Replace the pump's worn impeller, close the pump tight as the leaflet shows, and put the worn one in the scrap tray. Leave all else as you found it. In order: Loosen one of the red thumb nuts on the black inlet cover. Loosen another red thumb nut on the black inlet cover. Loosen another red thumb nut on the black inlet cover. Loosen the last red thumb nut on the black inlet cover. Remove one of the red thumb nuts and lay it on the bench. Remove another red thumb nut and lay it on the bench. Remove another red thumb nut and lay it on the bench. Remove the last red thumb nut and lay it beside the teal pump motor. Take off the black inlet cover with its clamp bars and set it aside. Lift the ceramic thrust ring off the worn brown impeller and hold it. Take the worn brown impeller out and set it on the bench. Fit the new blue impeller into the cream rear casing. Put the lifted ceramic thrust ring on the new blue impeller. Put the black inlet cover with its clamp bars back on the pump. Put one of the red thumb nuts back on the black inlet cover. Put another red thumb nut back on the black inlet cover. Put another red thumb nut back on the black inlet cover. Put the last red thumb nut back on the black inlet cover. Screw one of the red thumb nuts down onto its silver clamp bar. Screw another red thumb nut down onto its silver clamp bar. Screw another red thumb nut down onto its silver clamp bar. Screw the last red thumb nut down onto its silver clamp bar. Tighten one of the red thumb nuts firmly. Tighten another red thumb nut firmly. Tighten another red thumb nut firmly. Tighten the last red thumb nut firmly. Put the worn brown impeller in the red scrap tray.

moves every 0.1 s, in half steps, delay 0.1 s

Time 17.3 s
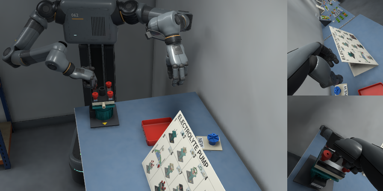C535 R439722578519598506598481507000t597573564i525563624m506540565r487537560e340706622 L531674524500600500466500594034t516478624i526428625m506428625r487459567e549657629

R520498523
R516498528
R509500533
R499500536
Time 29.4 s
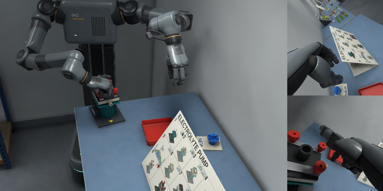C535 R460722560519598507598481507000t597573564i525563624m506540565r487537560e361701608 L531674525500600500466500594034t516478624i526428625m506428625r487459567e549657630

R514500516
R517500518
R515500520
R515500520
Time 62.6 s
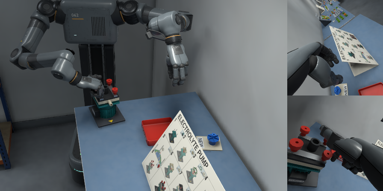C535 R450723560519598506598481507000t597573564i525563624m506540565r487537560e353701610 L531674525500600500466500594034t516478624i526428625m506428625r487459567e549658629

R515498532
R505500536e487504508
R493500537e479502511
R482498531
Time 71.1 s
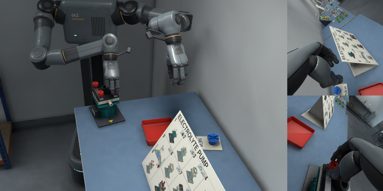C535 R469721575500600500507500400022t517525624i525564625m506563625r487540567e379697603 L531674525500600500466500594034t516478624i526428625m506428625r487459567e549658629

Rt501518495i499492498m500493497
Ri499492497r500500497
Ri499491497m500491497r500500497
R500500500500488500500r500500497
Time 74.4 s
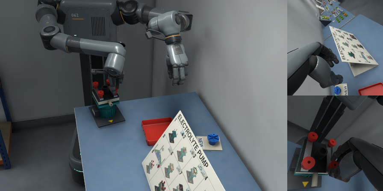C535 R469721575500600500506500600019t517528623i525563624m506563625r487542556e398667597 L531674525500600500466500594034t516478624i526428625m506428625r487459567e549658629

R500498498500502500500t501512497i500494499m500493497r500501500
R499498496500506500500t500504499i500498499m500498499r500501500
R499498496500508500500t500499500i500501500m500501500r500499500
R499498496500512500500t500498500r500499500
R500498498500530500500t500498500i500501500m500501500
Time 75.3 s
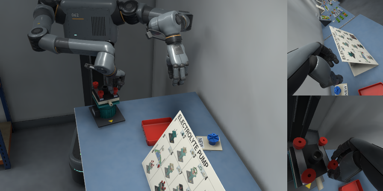C535 R469720574499600499556501583028t517524623i525569625m506569625r487542557e385668595 L531674525500600500466500594034t516478624i526428625m506428625r487459567e549658630

R498502502500614500500i500502500m500501500r500498506
R501500504502600498500r500500505e420452508
R500500502500586498500i500499500m500499500r500500504
R500502502500580500500i500499500
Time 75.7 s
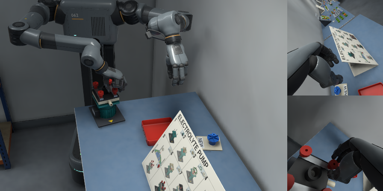C535 R469720574499600500598501518032t517523623i526572625m506571625r487540565e364661595 L531673525500600500466500594034t516478624i526428625m506428625r487459567e549658629

R501502504500578498500e469514507
R500500502500578498500e475572506 Le500498498
R500500500500572498500e489594508
R500498500500544498500
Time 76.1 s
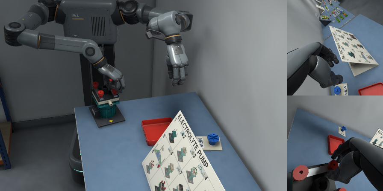C535 R469720575499600500592501461031t517523623i526571624m506571625r487540566e357663597 L531674525500600500466500594034t516478624i526428625m506428625r487459567e549657630

R500500500498516498500
hold
hold
R500500502500498500500t500503500i500497500m500497500
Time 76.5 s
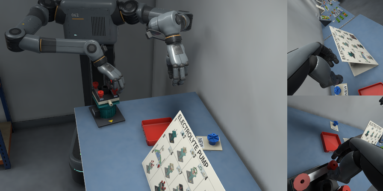C535 R469720575500600500586499450031t517523623i526571624m506571625r487540566e357670597 L531674525500600500466500594034t516478624i526428625m506428625r487459567e549657630

R499500504500494500500t500504500i500496500m500495500
R501500504500492500500t500504500i500496500m500495500
R500500502500490502500t500504500i500496500m500495500
R500500500500472500500t500503500i500496500m500495500
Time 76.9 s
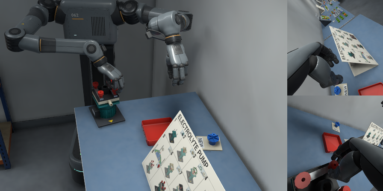C535 R469720575500600500589500454023t517527623i525567625m506566625r487540566e357670598 L531674525500600500466500594034t516478624i526428625m506428625r487459567e549657630

R498500500502448500500t500499500i500495500m500500499
R496500501502430500500i500495500m500501499
R496500499500420500500t500504499i500498499m500496498
R498500498500412500500t500512497i500495498m500492498r500501498e537492491
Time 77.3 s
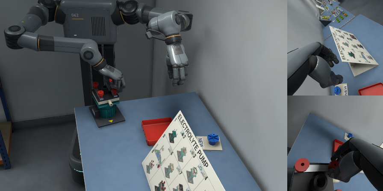C535 R469720575500600500600500494023t517526623i525565625m506566624r487540566e357667597 L531674525500600500466500594034t516478624i526428625m506428625r487459567e549657630

R498500500502404500500t501519495i499491497m500489497r500500497
R498498500502400500500t501519495i499489497
R498498498502394500500r500500497e592512495
R500498498500392498500m500490496r500500497
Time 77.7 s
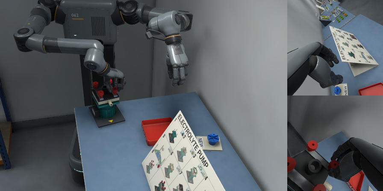C535 R468720575500600500572500569019t517529623i525564625m506564625r487540563e375669594 L531674525500600500466500594034t516478624i526428625m506428625r487459567e549657630

R499498496500390500500
R499498496500390502500r500500497e628484520
R499496496498392500500e621460527
R499494496498408500500e597450530
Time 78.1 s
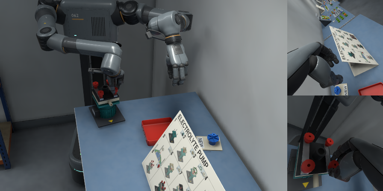C535 R469720574501600501508499600019t517529623i525564625m506564625r487540560e394668596 L531674525500600500466500594034t516478624i526428625m506428625r487459567e549658630

R498494498498450502500i499491497r500501498
hold
Rt502517495i499492497r500501498
Rt502512496i500494498m500492497r500501499
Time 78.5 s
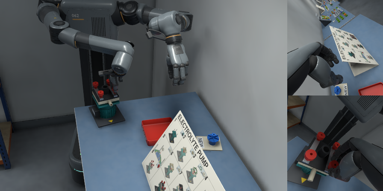C535 R468719574501600501476500597019t517528623i525564624m506564624r487541558e407662600 L531673525500600500466500594034t516478624i526428625m506428625r487459567e549658629

Rr500501499
Rr500501499
R500500498t502513497
Re498516500
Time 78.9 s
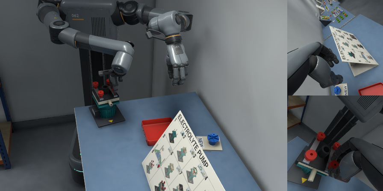C535 R469719574500600500476500597019t517528623i525564624m506564624r486542557e407662600 L531673525500600500466500594034t516478624i526428625m506428625r487459567e549658629

hold
R498492498t501514496e500518498
R500478498e498510500
R513468506500516500500t501515496m500491497e494498499
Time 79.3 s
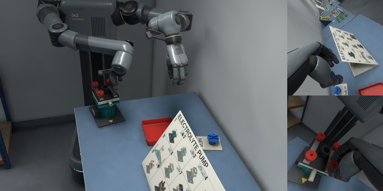C535 R468718574500600500476500597019t517528623i525564624m506564624r486543556e407665600 L531674525500600500466500594034t516478624i526428625m506428625r487459567e549658630

R531462522500540500500t501513497m500492497e485488492
R556468538500562500500e478494491
R580476551500578502500t501514496e479498493
R596486561500590500500t502517495i499493498m500491496e474500490
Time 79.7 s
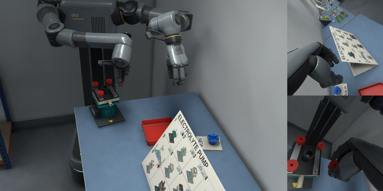C535 R478711580500600500511500599019t517528623i525564624m506564624r486543556e404664599 L531673525500600500466500594034t516478624i526428625m506428625r487459567e549657630

R600496564500594500500t502519494i499492498m500490496
R600508564500596500500
R596528563500596498500
R581548555499590496500
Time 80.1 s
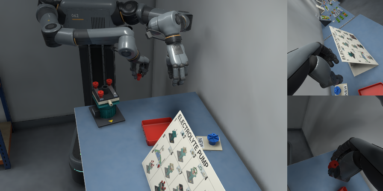C535 R499712593498600500573502568019t517529623i525564624m506564624r486543556e400664598 L531674525500600500466500594034t516478624i526428625m506428625r487459567e549658629

R563564541499582496500e496484499
R549574531500576498500e510480503 Le500498498
R534584523500572498500e513516506 Le500500502
R525590521498572498500e511552508
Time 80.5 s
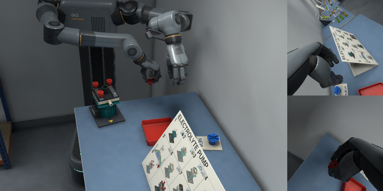C535 R513725601498600500599502514019t517529623i525564624m506564624r486543556e401661598 L531673525500600500466500594034t516478624i526428625m506428625r487459567e549658629

R518594515498574498500e514572514 Le502496500
R512596510497576496500e521574521
R507590507497564496500e524566525
R503576506498542498500
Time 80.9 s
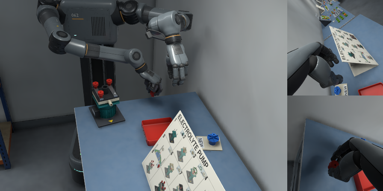C535 R516746603500600501592501460018t517529623i525563624m506564624r486543556e405674601 L531674525500600500466500594034t516478624i526428625m506428625r487459567e549657630

R500556502498520500500m500489495
R500538500t501515496i500494498m500490496e502534514
R498522500500502500500t501512497i500495499m500492497
hold
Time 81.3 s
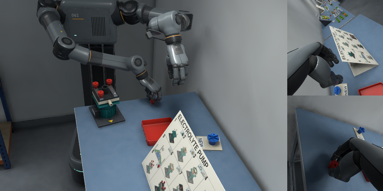C535 R516757603500600500586500448019t517528623i525563624m506564624r486543556e408684605 L531674525500600500466500594034t516478624i526428625m506428625r487459567e549657630

hold
R500500500
hold
R500502500
R500506500
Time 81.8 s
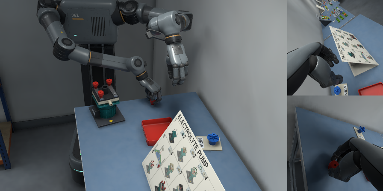C535 R516757603500600500585500448019t517528623i525564625m506564624r486543556e408685605 L531674525500600500466500594034t516478624i526428625m506428625r487459567e549657630

R498508500
R498508500
R500508500
R500500500t501515496m500491496
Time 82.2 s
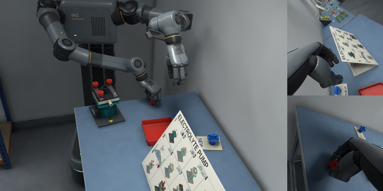C535 R516758603500600500585500448019t517528623i525563625m506564624r486543556e408686606 L531674525500600500466500594034t516478624i526428625m506428625r487459567e549657630

Rt501516495i500495498m500490496
hold
hold
hold
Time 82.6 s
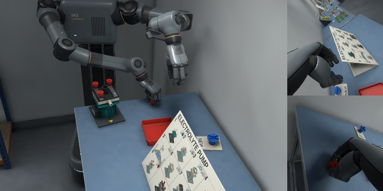C535 R516758603500600500585500448019t517528623i525563624m506563624r486543556e408686606 L531674525500600500466500594034t516478624i526428625m506428625r487459567e549657630

hold
R500500500500498500500t501513497m500492497
R500500500500494500500t500506499i500498500m500496499
R500498500500494500500t500499500i500501500m500501500
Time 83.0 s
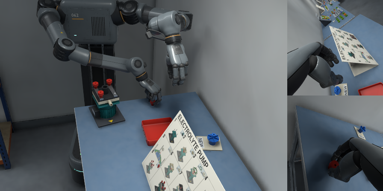C535 R516758603500600500586500449019t517528623i525563624m506563624r486543556e408686606 L531674525500600500466500594034t516478624i526428625m506428625r487459567e549657630

R500500502500494500500t500499500
R500500500500494498500t500499500i500502500m500502500
R500498500500496500500t500498500i500503500m500502500
R498494500500496500500t500496500i500505500m500505500r500500501
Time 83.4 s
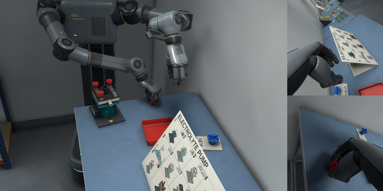C535 R516758603500600500588500452023t517526624i525565624m506565624r486543556e408685605 L531674525500600500466500594034t516478624i526428625m506428625r487459567e549657630

R500488500500494500500t500491500i501509500m500509500r500499505
R500470500500498500500t500493500
R498448500500504500500r500499505
R494422499500510500500i500502500m500502500r500499505e493450481
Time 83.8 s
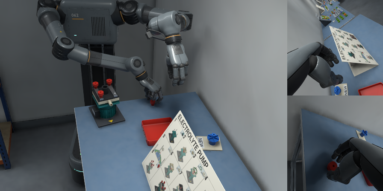C535 R516755603500600500589500455038t517519624i526573624m506573625r487542560e407683604 L531674525500600500466500594034t516478624i526428625m506428625r487459567e549657630

R489400496500516500500i500501500r500499505e489432477
R475390494500520500500
R460388492500520502500
R441394484500520502500r500500501
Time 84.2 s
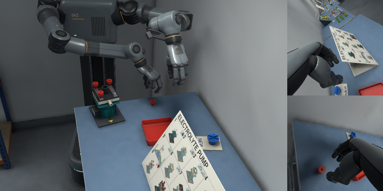C535 R514735603501600500584499445041t517518623i526575624m506575625r487540566e404672600 L531674525500600500466500594034t516478624i526428625m506428625r487459567e549657630

R422408479500522502500e436452477
R401430476500522502500e418460478
R389450474500522502500e403474484 Le500502500
R381474471502522502500e396490491
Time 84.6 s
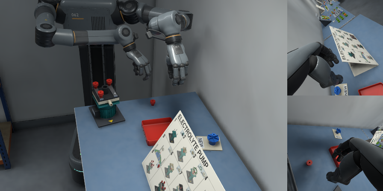C535 R497715599501600499574499433041t517518623i526575624m506575625r487540567e389662595 L531674525500600500466500594034t516478624i526428625m506428625r487459567e549657630

R378488469500522502500e393492500
R377502472500522502500e388500510
R378506469500522502500e388500521
R382510471502520502500e391500528
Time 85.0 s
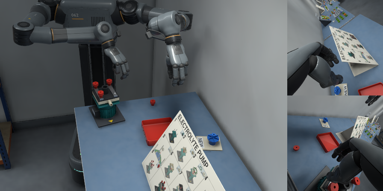C535 R471711593501600499562499422041t517518623i526575624m506575625r487540567e365661595 L531674525500600500466500594034t516478624i526428625m506428625r487459567e549657630

R393516475502518502500
R416522482500516502500
R442528488501512504500
R471518492
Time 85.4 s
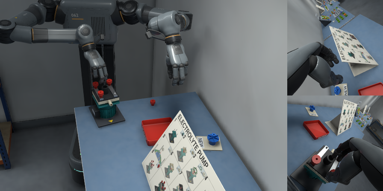C535 R449714588501600500551499414041t517518623i526575624m506575625r487540567e344662602 L531673525500600500466500594034t516478624i526428625m506428625r487459567e549657630

R491508495500502502500
R500502500
hold
R500500502t500503500i500498500m500497500
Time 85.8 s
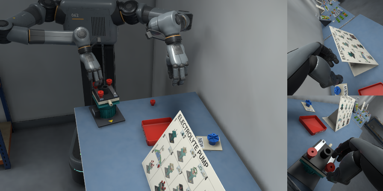C535 R445716587500600500548500412041t517518623i526575624m506575625r487540567e341663604 L531674525500600500466500594034t516478624i526428625m506428625r487459567e549657630

R500510502t500505500i500496500m500495500
R500520502i500496500m500495500
R502520502t500504500i500496500m500495500
R502516502t500504500i500496500m500495500
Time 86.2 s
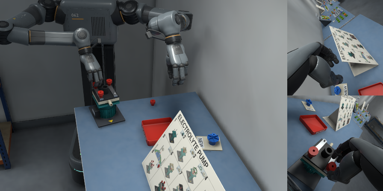C535 R445718587500600500548500413034t517521624i526572624m506571625r487540567e342665603 L531673525500600500466500594034t516478624i526428625m506428625r487459567e549657630

Ri500496500m500495500
R498502500t500504500i500496500m500495500
Rt500504500i500496500m500495500
R500500500500498500500t500504500i500496500m500500499
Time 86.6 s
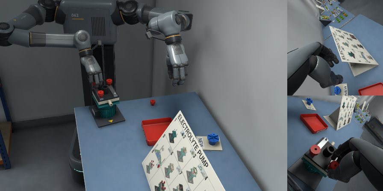C535 R445720587500600500548500412024t517526624i525567624m506565625r487540567e342666603 L531674525500600500466500594034t516478624i526428625m506428625r487459567e549657630

Rt499499500i500496500m500501499
Ri500496500
Rt500502500i500500499m500499500
Rt501509498i500498499m500496499r500500499
Rt501510498i500497499r500500497
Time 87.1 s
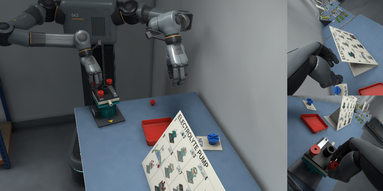C535 R446720587500600500549500413023t517526624i525564624m506566624r487540567e342666603 L531674525500600500466500594034t516478624i526428625m506428625r487459567e549657630

Rt501510498m500496499
Rt501510498i500495499m500495499r500500497
Rt501512497i500494498m500494498r500500497
Rr500500497
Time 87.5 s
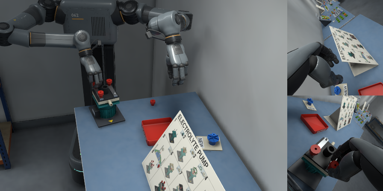C535 R445721587500600500549500413020t517528624i525563624m506565624r487540563e342666603 L531673525500600500466500594034t516478624i526428625m506428625r487459567e549657630

R500500500500498500500t501513497m500494498r500500497
R498500500500480500500r500500497
R498498500500458498500t501514497i500494499m500494498e470478517
R498500502502434498500t501515496m500493498r500501497
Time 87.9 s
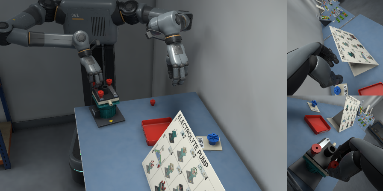C535 R445721587500600500558500419019t517528624i525563624m506565624r487541559e340666604 L531674525500600500466500594034t516478624i526428625m506428625r487459567e549657630

R498500502502414500500t501516495i499493498m500492497
R498500500502410500500t501517495i499492498e482446513
R498500500500418498500m500491496r500501499e505438503
R498500500500424498500t501516495
